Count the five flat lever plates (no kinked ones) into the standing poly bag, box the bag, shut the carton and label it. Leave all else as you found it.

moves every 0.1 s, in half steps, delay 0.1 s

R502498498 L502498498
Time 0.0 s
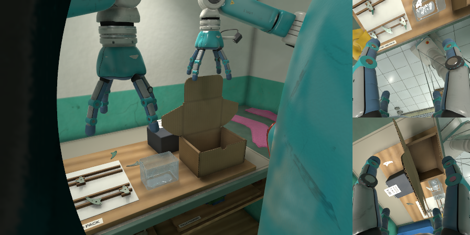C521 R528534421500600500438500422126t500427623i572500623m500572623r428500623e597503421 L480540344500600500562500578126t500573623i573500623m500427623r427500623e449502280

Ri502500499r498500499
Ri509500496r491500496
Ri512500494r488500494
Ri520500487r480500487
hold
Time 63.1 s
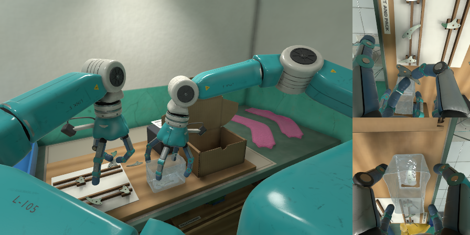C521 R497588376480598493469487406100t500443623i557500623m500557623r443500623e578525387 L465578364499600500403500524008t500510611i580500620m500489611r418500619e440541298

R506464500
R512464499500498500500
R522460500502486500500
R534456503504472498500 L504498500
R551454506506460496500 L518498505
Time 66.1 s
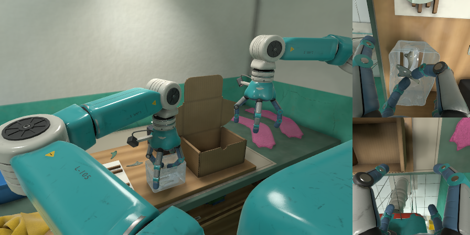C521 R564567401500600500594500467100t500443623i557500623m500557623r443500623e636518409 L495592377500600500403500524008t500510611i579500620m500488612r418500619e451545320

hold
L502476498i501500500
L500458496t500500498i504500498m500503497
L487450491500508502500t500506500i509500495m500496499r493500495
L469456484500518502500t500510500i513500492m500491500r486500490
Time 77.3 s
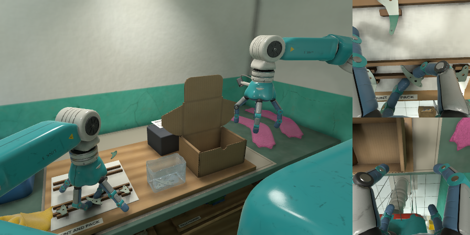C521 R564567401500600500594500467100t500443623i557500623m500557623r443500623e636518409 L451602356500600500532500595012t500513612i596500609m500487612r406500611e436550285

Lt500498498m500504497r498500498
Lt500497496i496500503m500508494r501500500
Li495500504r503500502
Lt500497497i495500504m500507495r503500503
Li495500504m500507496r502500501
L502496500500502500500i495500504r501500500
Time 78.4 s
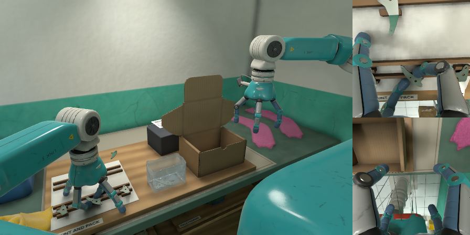C521 R564567401500600500594500467100t500443623i557500623m500557623r443500623e636518409 L451602356500600500532500595012t500513611i584500617m500487612r418500618e436550285

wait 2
L502492500
L502486500
R502496498 L502480498
L502474498e500484500
L500470498t500498500m500504498
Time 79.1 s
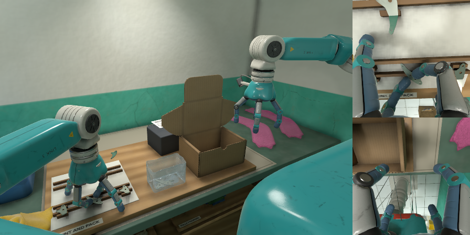C521 R564567401500600500594500467100t500443623i557500623m500557623r443500623e636518409 L451600356500600500533500595006t500510609i581500620m500491610r420500620e436549285

L500468498i499500500
L500476498t500498502i516500489m500501503r483500489
L502490498t500497502m500501503
Lt500497501m500502502
Lt500496501m500503501
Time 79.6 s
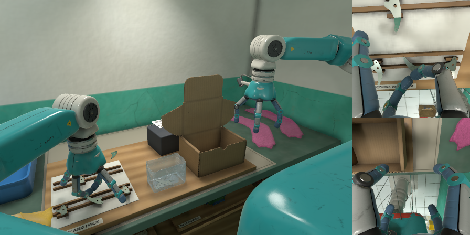C521 R564567401500600500594500467100t500443623i557500623m500557623r443500623e636518409 L451595356500600500533500595000t500507611i591500613m500495610r409500613e436546285

L500496498500498500500t500500499i502500498m500501499
L502500498500492500500t500504499m500497499
L502504500500486500500t500510500m500490499
L504506500500484500500t500513500i502500498m500485500
L504506500500484500500
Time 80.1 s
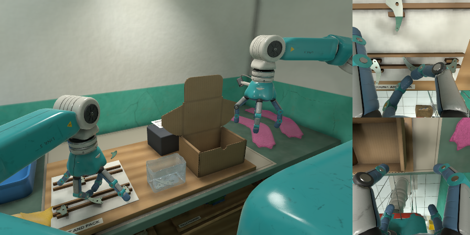C521 R564567401500600500594500467100t500443623i557500623m500557623r443500623e636518409 L451595356500600500527500596005t500510611i594500610m500492611r404500609e436547285

L504508500500482500500
L504508500500480500500
L504508500500480500500
L504506500500482500500
L502502498500488500500
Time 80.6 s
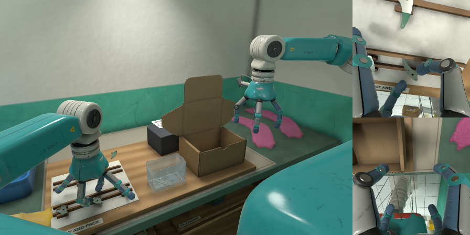C521 R564567401500600500594500467100t500443623i557500623m500557623r443500623e636518409 L452599356500600500510500600027t500520611i595500610m500480611r404500609e436548286

hold
hold
hold
L502504500
L502510500500502500500
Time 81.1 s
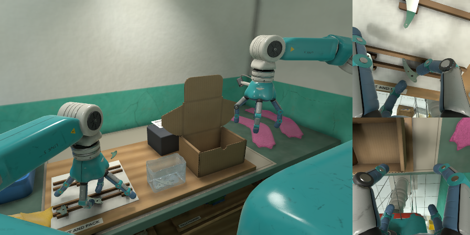C521 R564567401500600500594500467100t500443623i557500623m500557623r443500623e636518409 L452599356500600500504500600027t500520611i595500610m500480611r404500609e436548286

L502512498
L502508498
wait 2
L500500498
Lt500501501
Lt500496501i502500498m500504500
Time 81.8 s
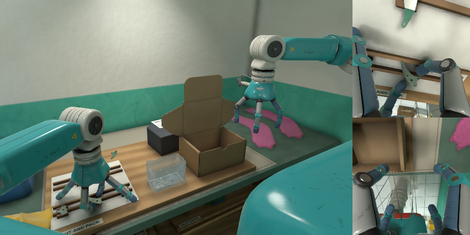C521 R564567401500600500594500467100t500443623i557500623m500557623r443500623e636518409 L453602356500600500505500600026t500520610i595500610m500480611r404500609e436549286

Lm500505500
Lt500496501m500505500
L500498498t500496500m500505500
Lt500496500i502500498m500505500
Lt500496500m500505500
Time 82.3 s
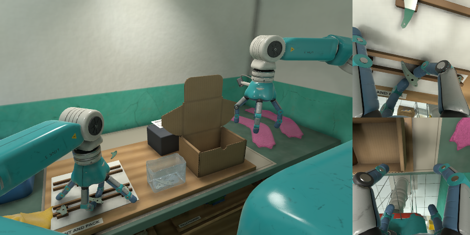C521 R564567401500600500594500467100t500443623i557500623m500557623r443500623e636518409 L453602356500600500505500600015t500514611i594500610m500486611r404500609e436550286

Lt500501500m500501499
Lt500499499i501500499m500504497r501500501
Lt500498498i499500501m500506496r505500504
Lt500497498i496500503m500505497
Lt500497498i496500503r505500504
Li496500503r505500504
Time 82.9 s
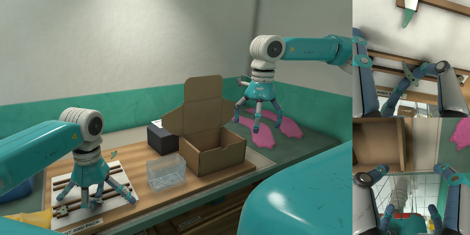C521 R564567401500600500594500467100t500443623i557500623m500557623r443500623e636518409 L453602356500600500505500600011t500513610i592500612m500489610r407500612e436550286

Li495500504r505500504
Li495500503m500503499r506500504
Lt500498500i498500501m500501500r503500502
Li501500499
Li499500500r501500500
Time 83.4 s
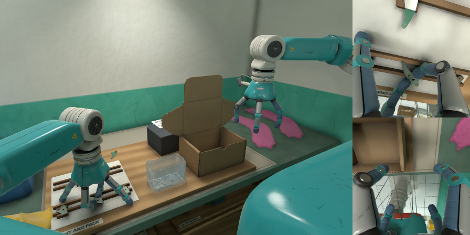C521 R564567401500600500594500467100t500443623i557500623m500557623r443500623e636518409 L453602356500600500505500600010t500512610i586500616m500488610r414500617e436550286

Lt500498499i498500501m500502499
Lt500498498m500503498
Lt500497498i497500502m500504498r502500501
Li496500503r503500502
L500496498i495500503r504500502
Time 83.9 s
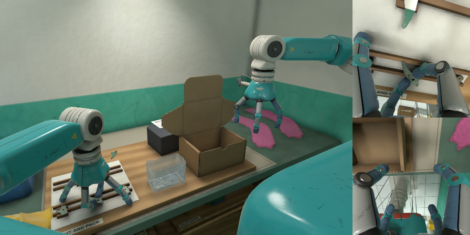C521 R564567401500600500594500467100t500443623i557500623m500557623r443500623e636518409 L453602356500600500505500600010t500512610i586500616m500488610r416500617e436550286

L500494498r504500502
L500494498t500497498m500503499
L500494498
L500492498t500498499m500501500r501500501
L500490498i499500500r499500500
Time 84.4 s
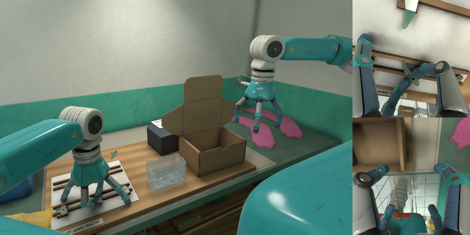C521 R564567401500600500594500467100t500443623i557500623m500557623r443500623e636518409 L452602356500600500505500600008t500512610i582500618m500490610r419500619e436549286

L500488498t500498499i502500499m500502499r497500499
L500484500
L500478500
L502472498t500498499m500503499
L502470498
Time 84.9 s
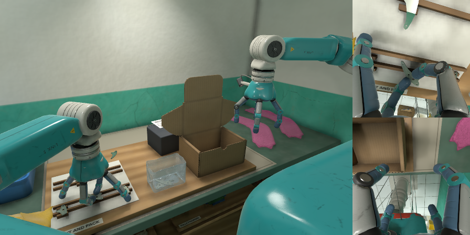C521 R564567401500600500594500467100t500443623i557500623m500557623r443500623e636518409 L452599357500600500505500600008t500511610i583500618m500489611r417500618e436548286

L500478498m500503498
Lt500497499i499500500m500504498
hold
Lt500497498i499500501r501500500
L504494500i499500501m500505497
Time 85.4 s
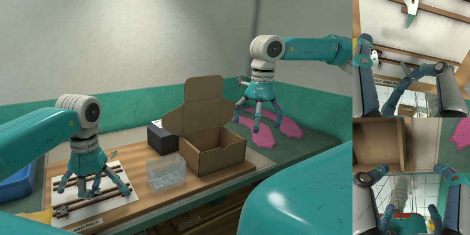C521 R564567401500600500594500467100t500443623i557500623m500557623r443500623e636518409 L452595356500600500505500600008t500510611i582500618m500489611r417500618e436547286

L508484501r502500501
L514472505i498500501
L529466510502502502500r502500501
L543464517500504502500t500497498
L560464520500504500500i499500501
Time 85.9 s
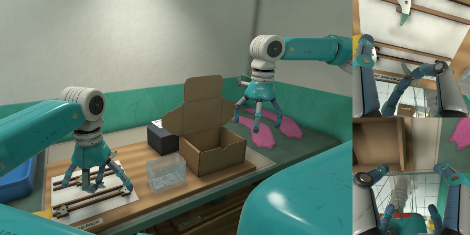C521 R564567401500600500594500467100t500443623i557500623m500557623r443500623e636518409 L456590358500600500506500600008t500510611i581500619m500489611r419500619e437545288

L568462521500504498500
L572462525500504500500
L577466530500506500500e522480556
L577474536500510500500i501500499r501500501
L575480540500514500500
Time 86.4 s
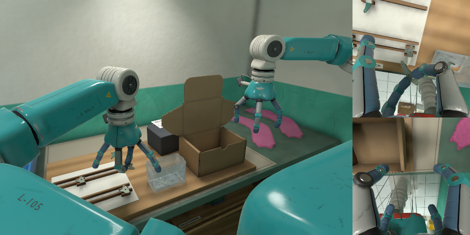C521 R564566401500600500594500467100t500443623i557500623m500557623r443500623e636518409 L474581365500600500511500599008t500510611i580500620m500489611r420500620e441541302

L571492541500516500500
L565498539500514500500i499500501
L553500532500512500500
L540500523502510500500
L521498512i501500499m500505496
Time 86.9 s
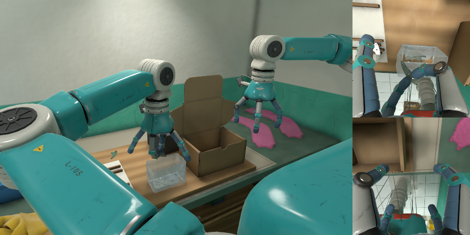C521 R564567401500600500594500467100t500443623i557500623m500557623r443500623e636517409 L492579376500600499523501597008t500510611i581500620m500489611r421500620e451540318

hold
hold
Li499500500m500505497
hold
L502508498
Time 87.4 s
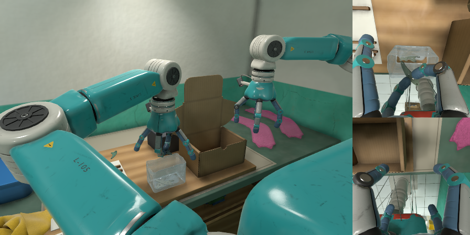C521 R564567401500600500594500467100t500443623i557500623m500557623r443500623e636517409 L495579378500600501526500597008t500510611i581500619m500490611r421500620e452540320

L502524498
L502536498
L502542496
L502538496
L500530498
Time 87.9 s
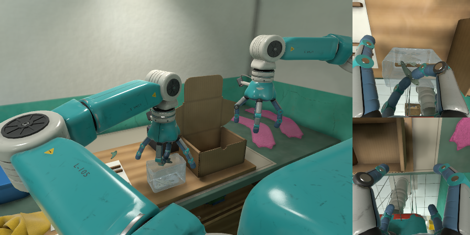C521 R564567401500600500594500467100t500443623i557500623m500557623r443500623e636517409 L495587377500600500526500597008t500510611i580500620m500490611r421500620e451544320

L498518500
L500506500
L502500498
hold
hold
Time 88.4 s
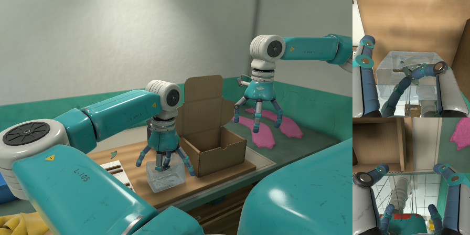C521 R564567401500600500594500467100t500443623i557500623m500557623r443500623e636517409 L495592377500600501526500597008t500510611i580500620m500490611r421500620e451547320

L500478500t500498499i501500500m500504497r498500499
L500460500500502500500t500503500i508500496m500499499r492500495
L490450501500508500500t500508501i513500491m500492500r489500493
L472452502500516500500t500510501i514500490m500490500r489500492
L444474504500532500500i509500493m500491501r489500492
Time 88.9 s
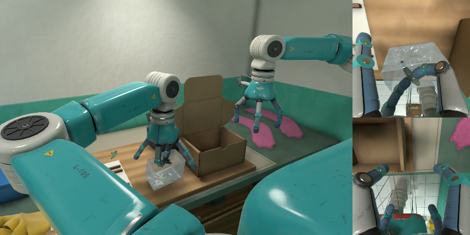C521 R564567401500600500594500467100t500443623i557500623m500557623r443500623e636517409 L494586378500600501528500596012t500513611i587500616m500488610r415500617e451544320

L420500508500548500500i505500496
L409514511500556500500i502500498
L407514511500558500500
L407512511500558502500
L409514513500558502500
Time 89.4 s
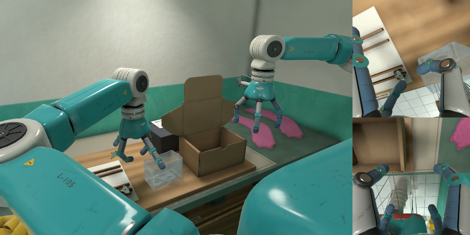C521 R564567401500600500594500467100t500443623i557500623m500557623r443500623e636517409 L473585380500600500566500575028t500521612i596500609m500479611r404500609e447545314

L409512511500558500500
L406510505500558500500
L406510503502558502500
L408510505502556502500
L416510508500552500500
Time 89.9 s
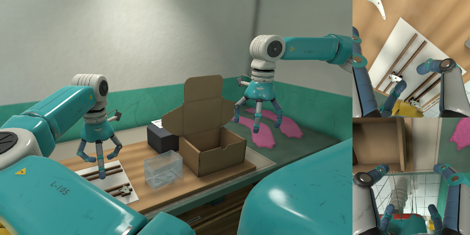C521 R564567401500600500594500467100t500443623i557500623m500557623r443500623e636517409 L447589383500600500596500530028t500521612i596500608m500479611r404500609e445547311

L429508511500546500500
L445504510500536502500
L458502507500526502500
L476500502500516502500
hold
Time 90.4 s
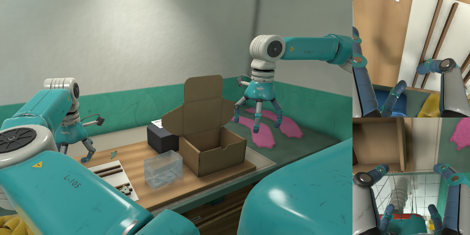C521 R564567401500600500594500467100t500443623i557500623m500557623r443500623e636517409 L428592386500600500600500492028t500521612i596500608m500479611r404500609e449548317

hold
hold
B500500495
B500500482
L504496500 B500500463
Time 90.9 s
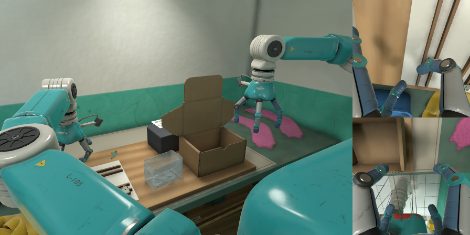C521 R564567401500600500594500467100t500443623i557500623m500557623r443500623e636517409 L427592386500600500599500489028t500521612i596500608m500479611r404500609e449548317

B500499450
R504498500 L502496502 B500497447
L500498502 B500495451
B500493463
B500491481
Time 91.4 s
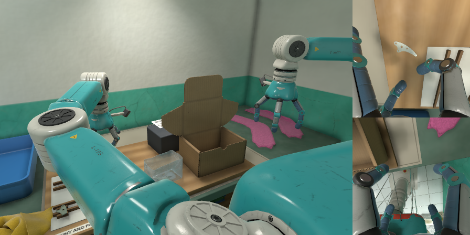C521 R581567402500600500587500451100t500443623i557500623m500557623r443500623e653517397 L444592410500600500596500472028t500521612i596500608m500479611r404500609e453548339

R498496498 L498496496
R498496496 L498496494
hold
hold
hold
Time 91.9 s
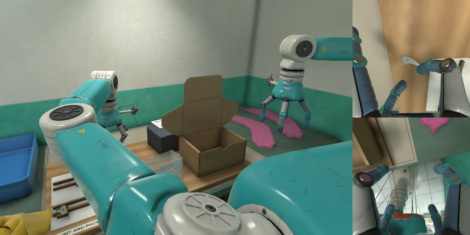C521 R584567401500600500586500449100t500443623i557500623m500557623r443500623e656517395 L447592414500600500595500469028t500521612i596500608m500479611r404500609e454548343

hold
hold
L500496498
hold
L500498498 B500500500
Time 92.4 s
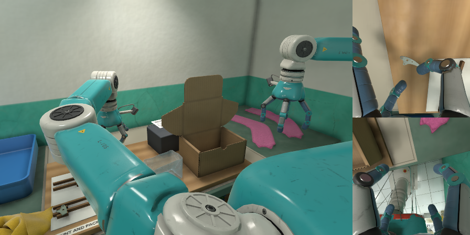C521 R584567401500600500586500448100t500443623i557500623m500557623r443500623e656517394 L447592414500600500595500469028t500521612i596500608m500479611r404500609e454548343

L502512494500498500500
L503532486500496500500
L499542490
L502540498
L502528498
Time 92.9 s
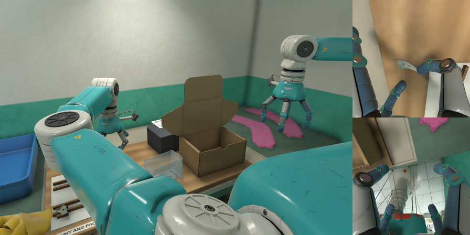C521 R584567401500600500586500448100t500443623i557500623m500557623r443500623e656517394 L447598413500600500596500470028t500521612i596500608m500479611r404500609e452551341

L500520498
L500514498
L502508498
L500504498502498500500
L500504498
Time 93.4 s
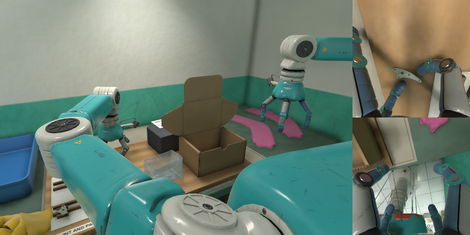C521 R584567401500600500586500448100t500443623i557500623m500557623r443500623e656517394 L448604413500600500596500470028t500520611i596500608m500479611r404500609e452554341

Lm500501500
hold
Lt500498500m500502500
Lt500495500m500505500
hold
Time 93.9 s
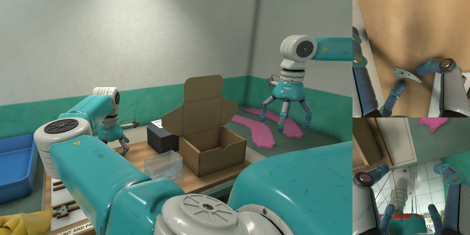C521 R584567401500600500586500448100t500443623i557500623m500557623r443500623e656517394 L448604413500600501596500471028t500520611i596500608m500479611r404500609e451554340

Lm500504500
Lt500497501m500504501
Lt500497501m500504501
Lt500496500m500505500
Lt500496500m500505500
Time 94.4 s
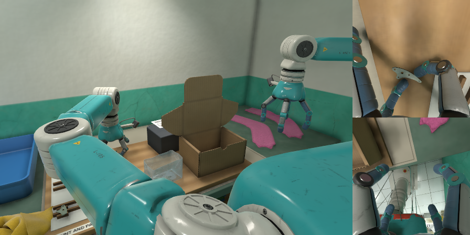C521 R584567401500600500586500448100t500443623i557500623m500557623r443500623e656517394 L448604413500600501596500471017t500515611i596500608m500484611r404500609e451554340

Lt500496500m500505500
L502504500t500496500m500505500
Lt500496500m500505500
Lt500499500m500501500
L500504498t500499499i499500501m500502498r501500501
